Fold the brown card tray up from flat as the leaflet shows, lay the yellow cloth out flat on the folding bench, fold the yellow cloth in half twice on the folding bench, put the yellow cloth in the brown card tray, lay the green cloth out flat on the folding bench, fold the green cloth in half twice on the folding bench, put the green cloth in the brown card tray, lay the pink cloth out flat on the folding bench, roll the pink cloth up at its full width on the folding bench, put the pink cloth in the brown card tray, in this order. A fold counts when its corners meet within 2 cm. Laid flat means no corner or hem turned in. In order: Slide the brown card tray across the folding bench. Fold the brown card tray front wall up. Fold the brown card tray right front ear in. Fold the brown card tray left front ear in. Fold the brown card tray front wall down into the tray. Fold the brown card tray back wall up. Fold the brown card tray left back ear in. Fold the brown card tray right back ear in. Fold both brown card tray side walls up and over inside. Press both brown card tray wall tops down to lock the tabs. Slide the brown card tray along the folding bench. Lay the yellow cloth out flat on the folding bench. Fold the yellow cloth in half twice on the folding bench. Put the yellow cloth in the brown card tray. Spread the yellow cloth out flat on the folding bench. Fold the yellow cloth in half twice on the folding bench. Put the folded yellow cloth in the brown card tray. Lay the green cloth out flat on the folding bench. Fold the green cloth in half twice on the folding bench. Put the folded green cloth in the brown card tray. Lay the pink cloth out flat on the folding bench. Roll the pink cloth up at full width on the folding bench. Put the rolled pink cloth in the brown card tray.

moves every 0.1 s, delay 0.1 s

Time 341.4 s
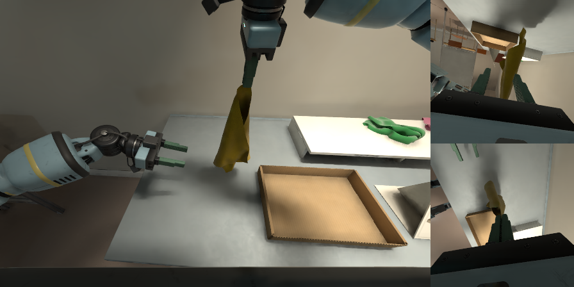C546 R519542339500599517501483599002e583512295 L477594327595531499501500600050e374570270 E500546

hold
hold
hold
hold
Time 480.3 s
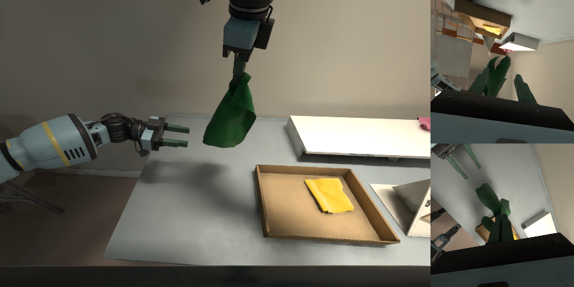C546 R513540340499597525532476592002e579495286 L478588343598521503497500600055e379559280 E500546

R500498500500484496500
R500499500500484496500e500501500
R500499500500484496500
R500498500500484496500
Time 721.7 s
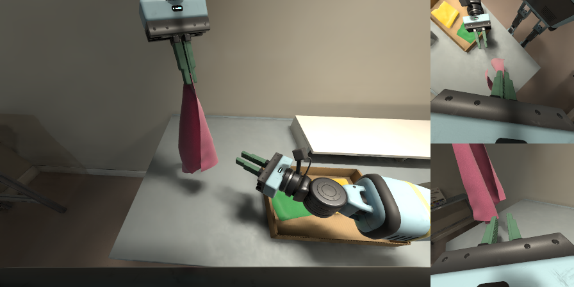C546 R518590323422510562563500578020e632570262 L487537330518593468413500451002e430495287 E500546

hold
hold
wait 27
R495499503
R491498506500501500504
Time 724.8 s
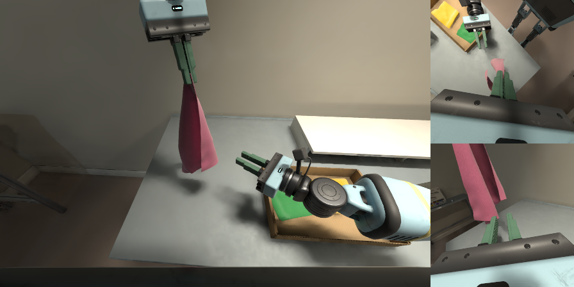C546 R518590323422510562563500578020e632570263 L487537330518593468413500452002e430495287 E500546

R489498507
R490498507500502501500
R491498507
R491498507501501501500
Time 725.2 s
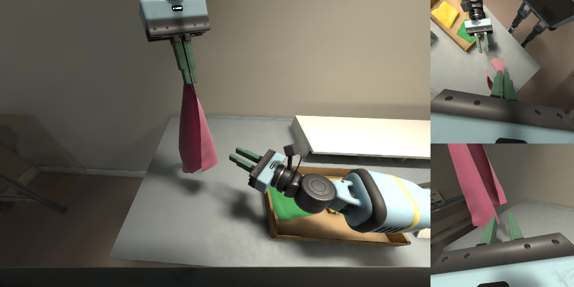C546 R513589326424509564564500577024e628570268 L487537330518593468413500452002e431495287 E500546

R490498507501501500500
R491498508500502500500
R491498507
R491498507501501501500
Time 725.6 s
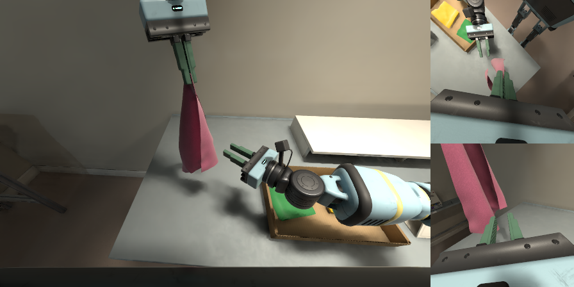C546 R509588330425508565566500575024e624571272 L487537330518593468413500452002e430495287 E500546

R492498507501502501500
R492499507
R491498507500501500500
R492498507500501500500
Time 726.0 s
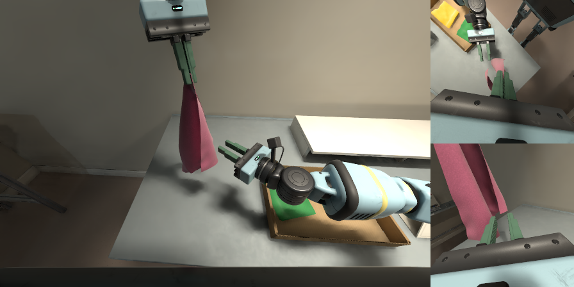C546 R505587333426507567567500574024e620573276 L487537330518593468413500452002e430495287 E500546

R495499504
hold
hold
hold
R499500503500500500505
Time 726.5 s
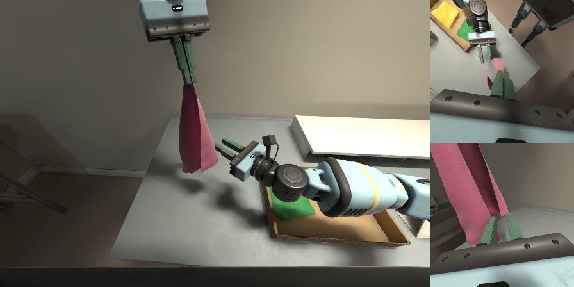C546 R503587334427507567568500574024e618573279 L487537330518593468413500452002e430495287 E500546

R497500506500500500509
R496501507
R497501506
R496501505
